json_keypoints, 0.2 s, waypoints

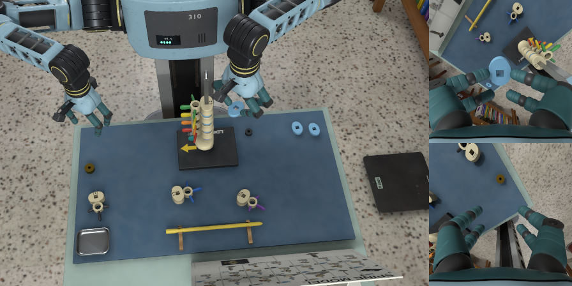R 369 -254 179, 0 0 -100, -57 -82 0, 57, tips 19 -37 131, 19 37 131, -19 37 131, -19 -37 131. L 460 121 328, 1 0 -100, -71 -70 -1, 27, tips 18 21 110, 19 -22 110, -19 -17 108, -19 17 107. Base. Camera 1106 1 1219, -53 5 -85, 8 100 1
{"right": {"points": [369.0, -253.8, 299.1, 390.8, -222.2, 179.1, 346.7, -285.6, 179.2], "thumb": [18.6, -36.8, 131.1], "index": [18.6, 36.6, 131.0], "middle": [-18.6, 37.3, 130.9], "ring": [-18.6, -37.4, 131.2]}, "left": {"points": [459.5, 120.2, 447.5, 443.7, 104.3, 327.4, 477.0, 136.8, 327.7], "thumb": [18.5, 20.6, 109.5], "index": [18.6, -22.1, 110.0], "middle": [-18.6, -16.8, 107.6], "ring": [-18.6, 16.5, 107.2]}, "base": [0.0, 0.0, 0.000]}

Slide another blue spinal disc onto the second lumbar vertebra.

{"right": {"points": [369.0, -253.9, 299.1, 391.0, -222.0, 179.0, 346.6, -285.8, 179.1], "thumb": [18.6, -36.7, 131.0], "index": [18.6, 37.3, 130.9], "middle": [-18.6, 37.6, 131.0], "ring": [-18.6, -37.3, 131.2]}, "left": {"points": [417.4, 92.2, 497.2, 405.9, 81.4, 377.1, 428.5, 103.8, 377.2], "thumb": [18.4, 17.8, 108.5], "index": [18.6, -16.5, 107.5], "middle": [-18.6, -16.6, 107.5], "ring": [-18.6, 16.5, 107.1]}, "base": [0.2, 0.0, 0.000]}
